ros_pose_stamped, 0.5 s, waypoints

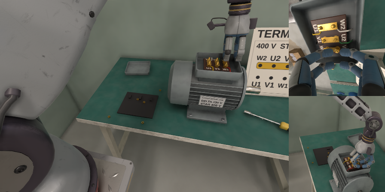R 782 -373 231, -18 -11 -98, 98 -11 -17, 14, tips 18 -15 130, 18 15 131, -18 14 131, -18 -14 131. Base. Camera 225 -214 535, 70 23 -68, 25 -96 -7
pose: {position: {x: 0.7818, y: -0.3732, z: 0.2309}, orientation: {x: -0.737, y: -0.668, z: 0.102, w: 0.020}}
gripper: {position: 0.0136}
thumb: {thumb_x: 0.0185, thumb_y: -0.0150, thumb_z: 0.1304}
index: {index_x: 0.0184, index_y: 0.0146, index_z: 0.1308}
middle: {middle_x: -0.0184, middle_y: 0.0141, middle_z: 0.1309}
ring: {ring_x: -0.0184, ring_y: -0.0143, ring_z: 0.1307}
base: {forward: 0.0000, left: 0.0000, turn_left: 0.000}

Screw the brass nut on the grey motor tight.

pose: {position: {x: 0.7973, y: -0.3673, z: 0.2307}, orientation: {x: -0.388, y: -0.920, z: 0.026, w: -0.051}}
gripper: {position: 0.0134}
thumb: {thumb_x: 0.0185, thumb_y: -0.0149, thumb_z: 0.1304}
index: {index_x: 0.0184, index_y: 0.0145, index_z: 0.1308}
middle: {middle_x: -0.0184, middle_y: 0.0140, middle_z: 0.1309}
ring: {ring_x: -0.0184, ring_y: -0.0145, ring_z: 0.1308}
base: {forward: -0.0002, left: 0.0000, turn_left: 0.000}
